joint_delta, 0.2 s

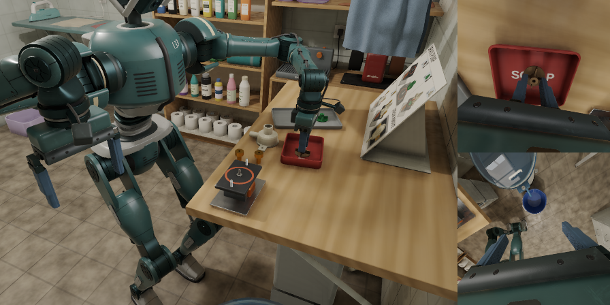R joints 115 75 -90 107 -76 111 -145, 381 -381 214, 0 0 -100, 0 -100 0, 110. L joints 84 51 -87 101 86 -89 67, 470 239 32, 0 -1 -100, 29 -96 1, 25. Torso joints 353. Base. Camera 857 -560 560, -55 64 -54, 76 65 0

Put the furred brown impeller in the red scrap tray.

L500500500500500501500503 B500500500
